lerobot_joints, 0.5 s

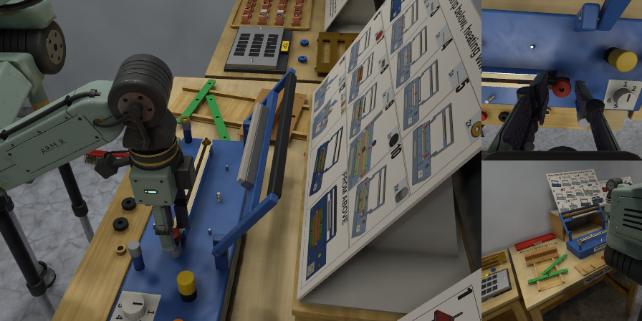R joints 88 83 -64 97 86 -116 5, 598 -351 115, 1 1 -100, 4 -100 -1, 36. Torso joints 608. Base. Camera 793 -822 660, -13 76 -64, 99 14 -4
{"j1.pos": 87.8, "j2.pos": 83.1, "j3.pos": -63.5, "j4.pos": 97.4, "j5.pos": 86.4, "j6.pos": -116.3, "j7.pos": 4.9, "grip.pos": 30, "t1.pos": 608.3, "forward.pos": 0.0, "left.pos": 0.0, "turn_left.pos": 0.0}

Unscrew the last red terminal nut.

{"j1.pos": 87.8, "j2.pos": 83.0, "j3.pos": -63.5, "j4.pos": 97.5, "j5.pos": 86.3, "j6.pos": -116.3, "j7.pos": 35.6, "grip.pos": 30, "t1.pos": 608.3, "forward.pos": 0.0, "left.pos": -0.1, "turn_left.pos": 0.0}
